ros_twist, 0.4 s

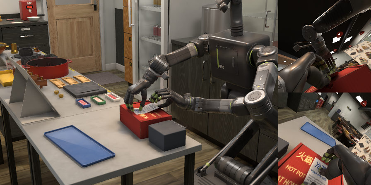R 666 12 860, 11 -1 -99, 99 -10 11, 24, tips 16 26 125, 21 65 126, 4 65 125, -13 65 121, -27 67 109. L 577 22 876, 86 -37 -36, -37 5 -93, 28, tips 15 -22 124, 21 -65 125, 4 -64 125, -13 -65 121, -28 -67 109. Base. Camera 1436 1349 1443, -48 -82 -31, -86 51 -1

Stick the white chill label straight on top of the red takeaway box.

right_twist: {linear: {x: 0.000, y: 0.000, z: 0.000}, angular: {x: 0.00, y: 0.00, z: 0.00}}
right_gripper: {position: 0.026}
right_thumb: {thumb_x: -0.001, thumb_y: 0.007, thumb_z: -0.001}
right_index: {index_x: 0.000, index_y: 0.000, index_z: 0.000}
right_middle: {middle_x: 0.000, middle_y: 0.000, middle_z: 0.000}
right_ring: {ring_x: 0.000, ring_y: 0.000, ring_z: 0.000}
right_little: {little_x: 0.000, little_y: 0.000, little_z: 0.000}
left_twist: {linear: {x: -0.020, y: 0.004, z: -0.002}, angular: {x: 0.00, y: 0.00, z: 0.00}}
left_gripper: {position: 0.023}
left_thumb: {thumb_x: 0.001, thumb_y: -0.012, thumb_z: 0.001}
left_index: {index_x: 0.000, index_y: 0.000, index_z: 0.000}
left_middle: {middle_x: 0.000, middle_y: 0.000, middle_z: 0.000}
left_ring: {ring_x: 0.000, ring_y: 0.000, ring_z: 0.000}
left_little: {little_x: 0.000, little_y: 0.000, little_z: 0.000}
cmd_vel: {linear: {x: 0.000, y: 0.000}, angular: {z: 0.000}}
